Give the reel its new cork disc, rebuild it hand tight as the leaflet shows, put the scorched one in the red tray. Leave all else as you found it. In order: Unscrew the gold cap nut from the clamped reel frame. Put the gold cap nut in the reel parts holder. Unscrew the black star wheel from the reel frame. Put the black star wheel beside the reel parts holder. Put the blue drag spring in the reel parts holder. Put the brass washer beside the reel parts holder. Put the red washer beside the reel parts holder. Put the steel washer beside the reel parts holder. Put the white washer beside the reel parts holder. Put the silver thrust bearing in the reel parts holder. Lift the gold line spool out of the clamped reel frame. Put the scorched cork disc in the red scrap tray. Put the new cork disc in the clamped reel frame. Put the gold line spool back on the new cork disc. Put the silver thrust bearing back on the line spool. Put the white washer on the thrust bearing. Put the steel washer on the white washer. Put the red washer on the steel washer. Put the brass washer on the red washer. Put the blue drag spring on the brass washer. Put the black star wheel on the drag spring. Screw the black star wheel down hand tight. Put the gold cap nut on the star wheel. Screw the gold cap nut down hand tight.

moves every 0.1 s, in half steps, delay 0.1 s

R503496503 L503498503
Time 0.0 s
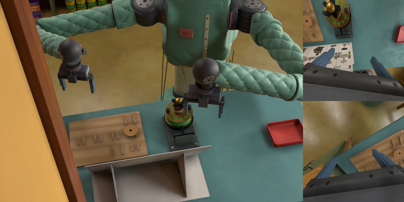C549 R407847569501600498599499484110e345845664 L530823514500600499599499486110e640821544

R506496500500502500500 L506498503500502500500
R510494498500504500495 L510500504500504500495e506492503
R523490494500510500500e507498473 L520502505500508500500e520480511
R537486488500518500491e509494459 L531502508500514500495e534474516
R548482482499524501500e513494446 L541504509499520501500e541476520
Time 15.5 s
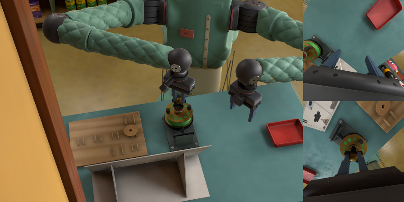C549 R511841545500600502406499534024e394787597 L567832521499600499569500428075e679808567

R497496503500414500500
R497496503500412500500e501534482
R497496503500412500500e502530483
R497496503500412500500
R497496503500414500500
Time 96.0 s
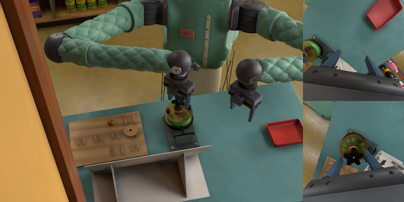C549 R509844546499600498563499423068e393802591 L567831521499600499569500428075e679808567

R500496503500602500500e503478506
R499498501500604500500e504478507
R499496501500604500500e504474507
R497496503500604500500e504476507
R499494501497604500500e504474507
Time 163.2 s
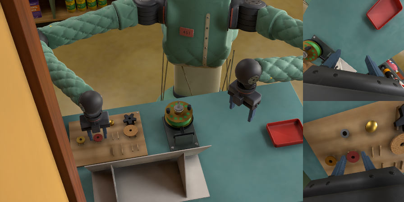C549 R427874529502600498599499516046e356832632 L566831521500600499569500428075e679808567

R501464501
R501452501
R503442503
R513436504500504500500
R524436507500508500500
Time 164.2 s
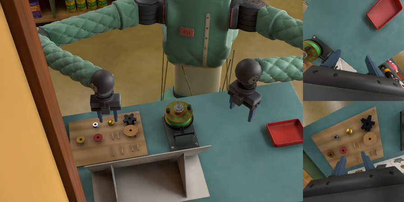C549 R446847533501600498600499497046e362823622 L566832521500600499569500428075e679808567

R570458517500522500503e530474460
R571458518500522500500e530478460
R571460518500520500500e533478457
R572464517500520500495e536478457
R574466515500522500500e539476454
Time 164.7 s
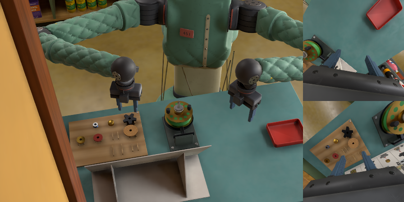C549 R464838537500600498598500479049e370814612 L566832521499600499569500428075e679809567

R575472514500522500500e540478455
R577476515499522499505e540478455
R577486518499524499500e543486455
R580488518500524500500e544484454
R578496520501524499500e546488455
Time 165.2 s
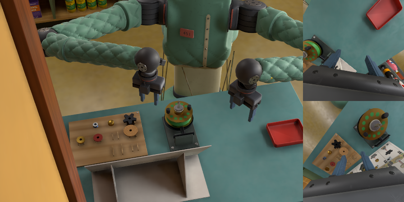C549 R485833541499600498591500458044e380807601 L567832521499600499569500428075e679809567

R577496521500524497500e544486459
R578500522500524500500e549486458
R577500521500522500500e551486458
R564514517499518499500
R548534513499514499500
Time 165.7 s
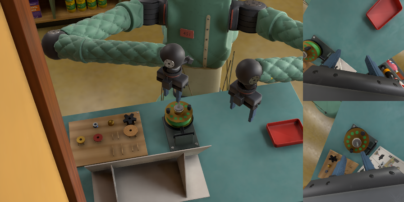C549 R506835546499600498579499439044e392802592 L567832521499600499569500428075e679809567

R523548508501508499500
R506552506
R497546503
R499532504
R500520503
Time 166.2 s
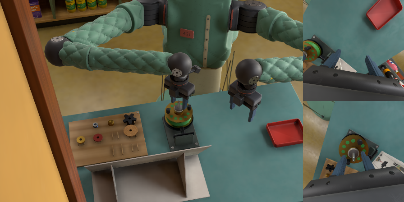C549 R510848546499600498577500437044e393808589 L567832521499600499569500428075e679809567

R500510503
R499502501e503502497
R499500501
hold
hold
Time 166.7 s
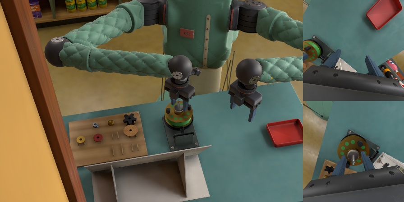C549 R510849546499600498577500437044e393808589 L567832521499600499569500428075e679809567

R499496501
hold
R500496503
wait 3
R497498503
R494498503
hold
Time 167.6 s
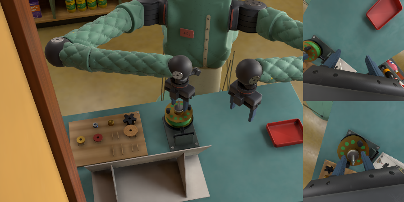C549 R510849546499600498577499437044e393808589 L567832521499600499569500428075e679809567

hold
hold
R499500501
R497502500
R496504502
R497504503
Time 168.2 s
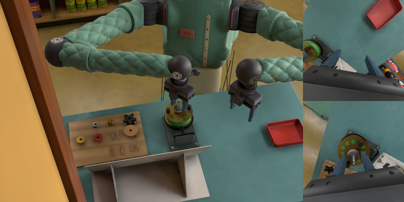C549 R509850546499600498577500437044e393809589 L567832521499600499569500428075e679809567

R499502501
hold
R499498501499500501495
hold
R497496503499500499500
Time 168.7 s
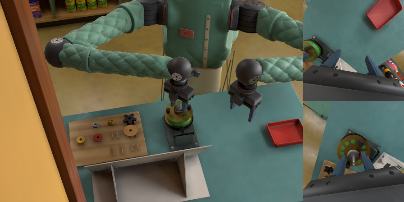C549 R509851546499600498577500437039e393809589 L567832521499600499569500428075e679809567

R497496503499500499495
R499498501500500500500
R499498501500500500495
hold
R499498501500500500495
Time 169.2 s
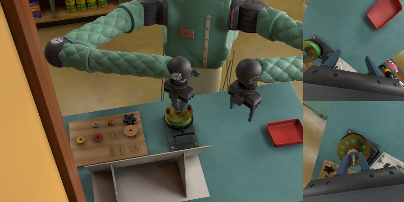C549 R509851546499600498577499437030e392809589 L567832521499600499569500428075e679809567

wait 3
R499498504500500500495
hold
hold
R499496501
R500492503
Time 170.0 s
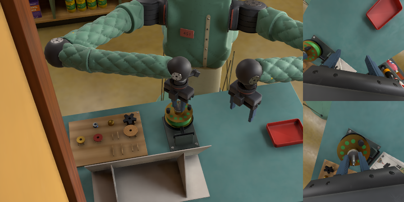C549 R509851546499600498577500437029e393809589 L567832521499600499569500428075e679809567

R500486503
R500480503
R500472503
R500464503
R500460503
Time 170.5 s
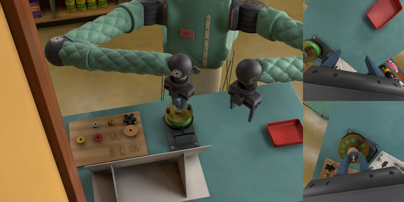C549 R509845546499600498577500437029e393806589 L567832521499600499569500428075e679809567

R497456503
R494452503
R486454500500496500500e497486506
R463470495500486500500e482500516
R439484491500478500500e465518525
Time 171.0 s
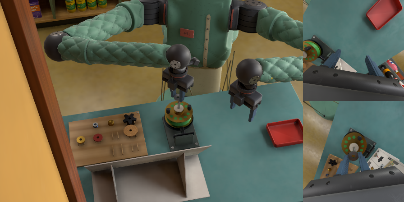C549 R504834545499600498582499442029e392802592 L567832521499600499569500428075e679808567

R425496489500474500500e457530528
R423502487500472500500e458530529
R423506485500470500500e460532531
R423508485500470500500e461534529
R425508486500472500500e462530530
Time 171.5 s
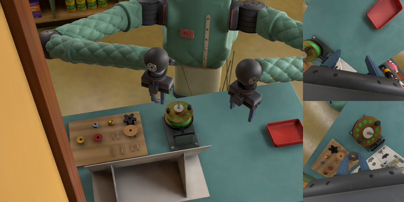C549 R483836540500600498594499467029e379809602 L567831521499600499569500428075e679808567

R423508487500472500500
R422508486499472501500
R425506486499472501500
R423506487500470500500
R425506486500472500500
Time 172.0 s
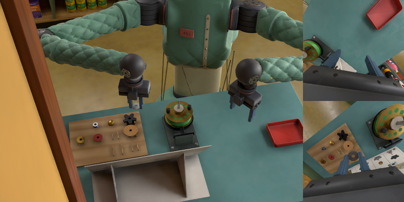C549 R464838536501600498600499491029e369816612 L567832521499600499569500428075e679808567

R429514485499474501500e477520527
R435524487499474501500e479522524
R447532491500478500500e485526519
R459538494500484500500e488528513
R472540495499490501500e493524507
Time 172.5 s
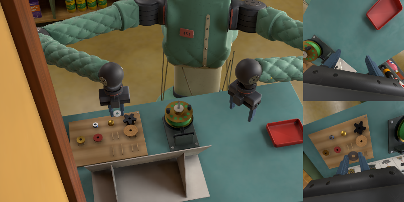C549 R447846533501600498599499513029e363822621 L566832521500600499569500428075e679809567

R482540499500494500500
R492540500500496500500
R497538500
R500540503
R501540501
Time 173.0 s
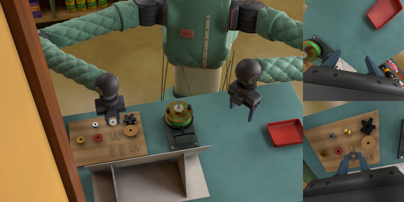C549 R444858532501600498599499517029e361827623 L566831521499600499569500428075e679809567

R500538500
R499538501
R500536503
R503532503
R503526503e504508493
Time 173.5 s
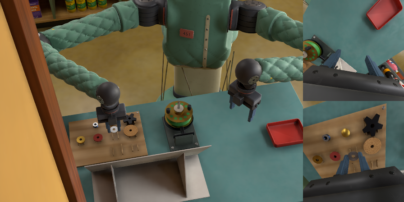C549 R444869532501600498599499516029e360832624 L566831521499600499569500428075e679809567

R501518501
R501510501
R501506501
R500504503
R500506503
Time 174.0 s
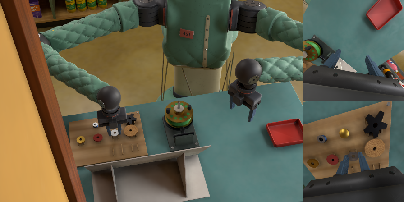C549 R444873532501600498599499516029e360833624 L566831521499600499569500428075e679809567

R500506500
R501504499
R503502500
R501502501
hold
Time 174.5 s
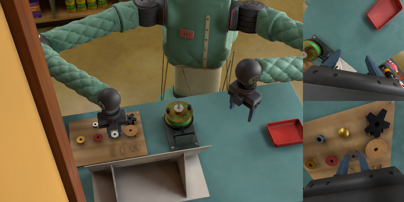C549 R444875532501600498599499517029e360834624 L566831521499600499569500428075e678809567

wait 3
R500500503500500500515
R500500503500500500512
hold
R501496501
hold
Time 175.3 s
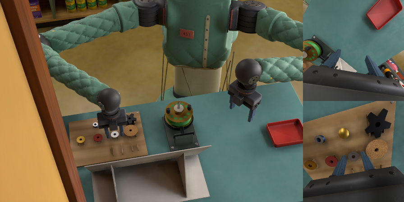C549 R444875532502600498599499517041e360834624 L566832521500600499569500428075e679809567

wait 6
R503496500
hold
hold
hold
R503492503
R503486503
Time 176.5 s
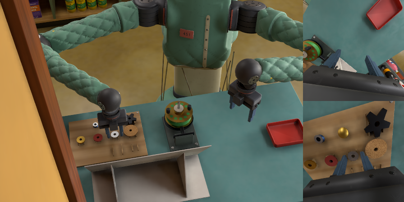C549 R444875531502600498599499516041e360834624 L566832521500600499569500428075e679809567

R500476503
R500464503
R501452501
R504446501
R513440504500504500500
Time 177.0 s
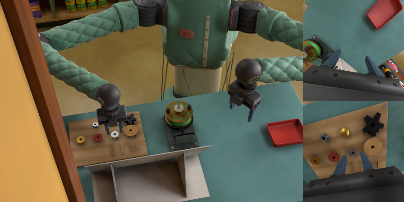C549 R444866531502600498599499517041e361830623 L566831521500600499569500428075e679809567

R523438508500508500505
R540438510500514500500e522470468
R554446513501520501504
R563448516500524500500
R563452516500524500500
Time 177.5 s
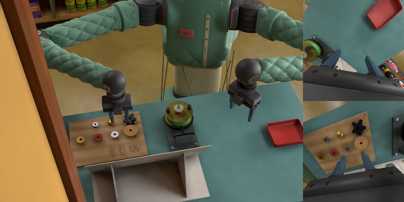C549 R456850534501600498600499501045e365822617 L566832521499600499569500428075e679809567

R563452516500524500500
R565452516500524500503
R565454516500524500500e537468458
R567458517500524500500e539468460
R567464517500526500500e539474460
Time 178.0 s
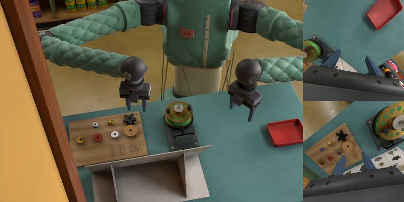C549 R474838538500600498598499478048e374813607 L566831521499600499569500428075e679808567

R571470518500528500500e543476458
R574476518500528500500e544476457
R577484518499528499500e547480457
R577490518500528497500e547484459
R574498518501528499500e549486458
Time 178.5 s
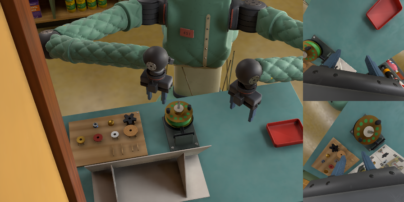C549 R492833542500600497589499455048e385805597 L567832521499600499569500428075e679809567

R574502515500528500500e549488458
R567508514499526499500e544492462
R547530512500518500500e529510473
R520546508500508500500
R504556504
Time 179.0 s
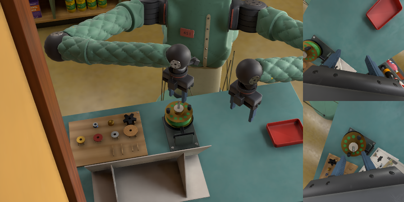C549 R510840546499600498577500437048e394804589 L567832521499600499569500428075e679809567

R497554503
R499546504
R500534506
R499522504
R499512501
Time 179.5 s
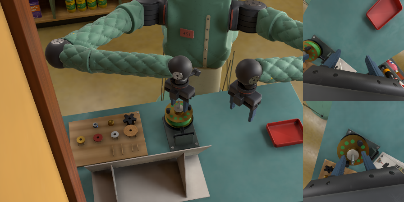C549 R510851546499600498577500437048e393811588 L567832521499600499569500428075e679809567

R499504501
R500500503
hold
hold
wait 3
R496498504
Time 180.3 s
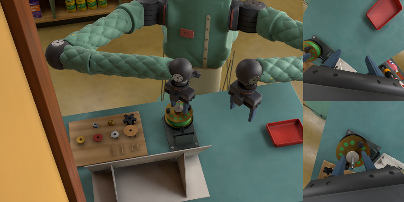C549 R510852546499600498577500437048e393811588 L567832521499600499569500428075e679809567

R494498503
hold
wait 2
R500498503500500500495
hold
hold
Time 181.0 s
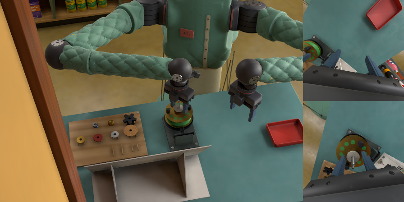C549 R509852546499600498577500437046e393811588 L567832521499600499569500428075e679809567

R497496503499500499495
hold
R499498501500500500495
hold
R500498503500500500495
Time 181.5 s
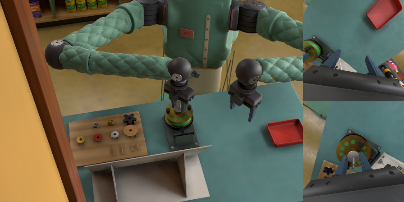C549 R509852546499600498577499437035e393811588 L567832521499600499569500428075e679809567

hold
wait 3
R499496501
R500490503
R500482503e501494499
R500476503e503490500
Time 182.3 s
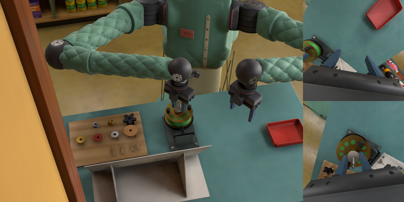C549 R509851546499600498577500437034e393810589 L567832521499600499569500428075e679808567

R499466504
R499460504
R499454504
R499454504
R496452502500498500500
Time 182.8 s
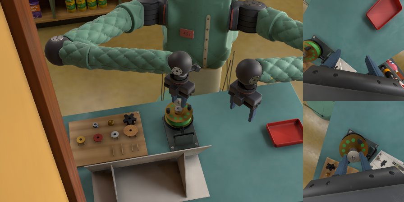C549 R509842546499600498577499437034e394805589 L567832521499600499569500428075e679809567

R486456495500492500500
R464472480500482500500
R444492466500470500500e475520515
R434504462500466500500e471528516
R431506459500464500500e472532515
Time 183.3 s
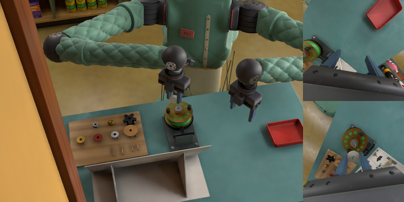C549 R501835541500600498587499451034e389806593 L567832521499600499569500428075e678809567

R434508462500464500500e476532513
R436508460500466500500e476530513
R436510460499466501500
R434510462499464501500
R436514463500464500500
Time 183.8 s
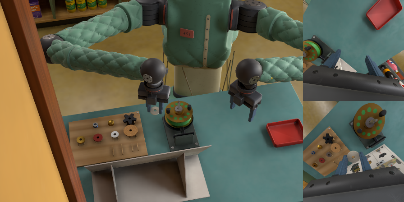C549 R480839528500600498599499487034e382813598 L567832521499600499569500428075e679808567

R438518463500466500500
R444528466499470501500
R453536474499474501500
R464538482499482499500
R477540489499488499500
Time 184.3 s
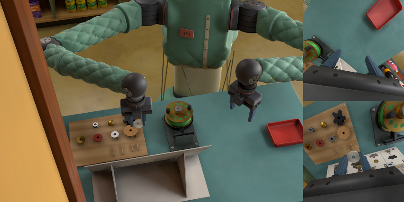C549 R467846519501600499599499512034e377821602 L567832521499600499569500428075e679808567

R487542493e499520499
R493542496500496500500
R496542499
R497540500
R499540501
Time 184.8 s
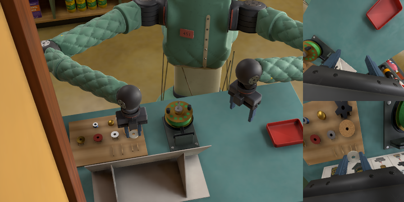C549 R464859517502600498599499517034e375826603 L567832521499600499569500428075e679809567

R501540501
R501542501
R502536504
R502530504
R500522503
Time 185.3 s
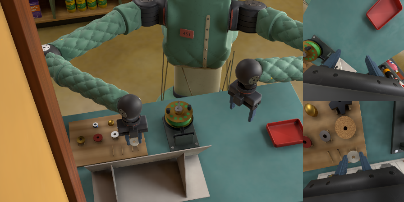C549 R464870517502600498599499517034e374831604 L567832521499600499569500428075e679809567

R500512503
R500506503
R500506503
R500506503
R500506500
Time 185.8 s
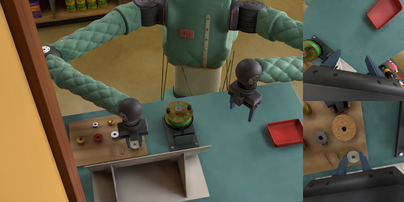C549 R464874517502600498599499517034e374833604 L567832521499600499569500428075e679809567

R500504500
R500502503
R500500503
hold
R500498500
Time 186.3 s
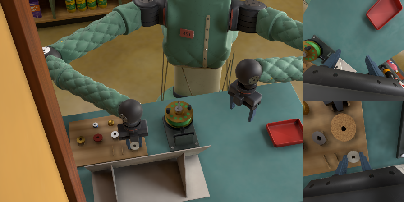C549 R464876517502600498599499517034e374833604 L567832521499600499569500428075e679809567

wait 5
R501500501
hold
hold
R500500503500500500514
R500500503500500500512
hold
hold
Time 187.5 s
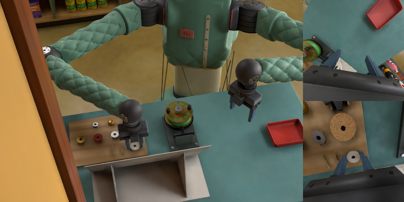C549 R464876517501600498599499517046e374834604 L567832521499600499569500428075e679809567

hold
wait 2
R501492501
R501486501
R499474501e507488493
R499460501
